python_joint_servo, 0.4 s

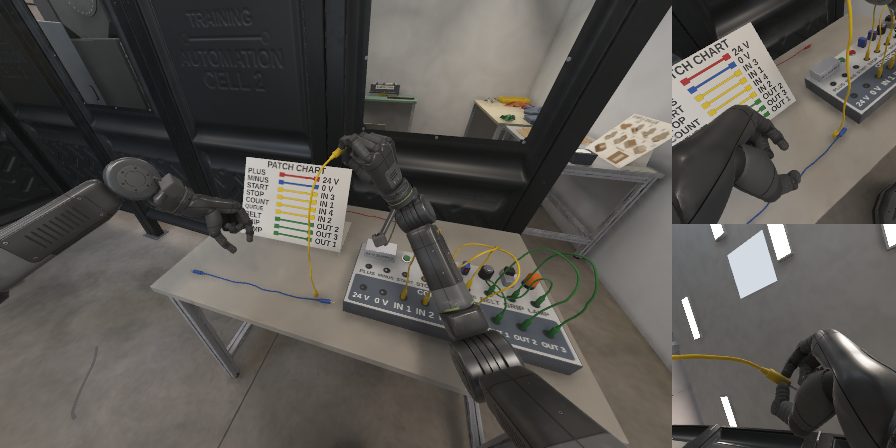R joints 48 9 -20 84 -29 45 50, 553 -7 1241, 55 78 31, -55 6 83, 0, tips 18 35 106, 19 55 108, 6 45 63, -10 43 56, -22 42 51. L joints 82 60 -65 96 103 -69 7, 494 222 1037, -20 -28 -94, -83 56 1, 17, tips 15 -25 124, 15 -69 126, 7 -44 74, -10 -41 66, -21 -39 59. Torso joints 282. Base. Head 0 34. Camera 106 1 1386, 79 0 -61, 0 -100 0
right.servo_j([0.843, 0.153, -0.342, 1.474, -0.512, 0.783, 0.879])
right.gripper.move(0.000)
right.move_thumb(0.018, 0.035, 0.106)
right.move_index(0.019, 0.055, 0.108)
right.move_middle(0.006, 0.045, 0.063)
right.move_ring(-0.010, 0.043, 0.056)
right.move_little(-0.022, 0.042, 0.051)
left.servo_j([1.428, 1.039, -1.130, 1.682, 1.791, -1.202, 0.119])
left.gripper.move(0.017)
left.move_thumb(0.015, -0.025, 0.124)
left.move_index(0.015, -0.069, 0.126)
left.move_middle(0.007, -0.044, 0.074)
left.move_ring(-0.010, -0.041, 0.066)
left.move_little(-0.021, -0.039, 0.059)
torso.move(0.282)
base.move(0.000, 0.000, 0.000)
head.move(-0.001, 0.601)

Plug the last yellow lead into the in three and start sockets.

right.servo_j([0.946, 0.027, -0.375, 1.282, -0.528, 0.809, 0.794])
right.move_thumb(0.020, 0.050, 0.098)
right.move_index(0.022, 0.041, 0.099)
right.move_little(-0.021, 0.042, 0.052)
left.servo_j([1.309, 0.850, -1.170, 1.471, 1.721, -1.090, -0.038])
left.move_middle(0.006, -0.044, 0.074)
left.move_little(-0.021, -0.040, 0.059)
head.move(-0.003, 0.601)
